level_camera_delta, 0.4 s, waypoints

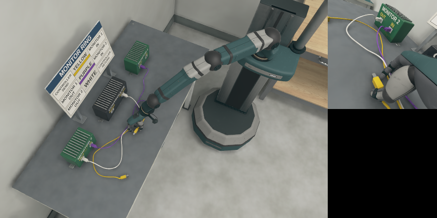R -109 1438 604, 4 97 -23, -99 0 -16, 15, tips 16 25 125, 16 68 126, 6 42 72. Base. Camera 1454, 3 89 46, 100 -3 0

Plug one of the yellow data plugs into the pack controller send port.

R500494500500500500501t500500500i500500500m500502503 B500500500
